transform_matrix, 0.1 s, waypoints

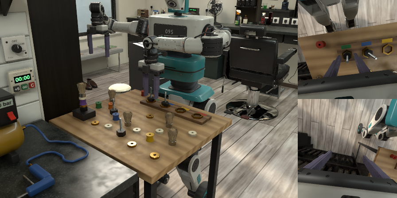R 256 -421 180, 0 0 -100, 0 100 0, 128. L 346 32 49, 0 0 -100, 7 100 0, 54. Base. Camera 1379 803 542, -74 -56 -37, -61 80 0
right matrix: -1.000 0.000 0.000 0.256 0.000 1.000 0.000 -0.421 0.000 0.000 -1.000 0.180; gripper: 0.128
left matrix: -0.997 0.073 -0.001 0.346 0.073 0.997 0.004 0.032 0.002 0.003 -1.000 0.049; gripper: 0.054
base: 0.000 0.000 0.000

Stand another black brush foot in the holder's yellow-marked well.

left matrix: -0.997 0.080 -0.001 0.347 0.080 0.997 0.004 0.032 0.002 0.004 -1.000 0.101
base: -0.001 0.000 0.000
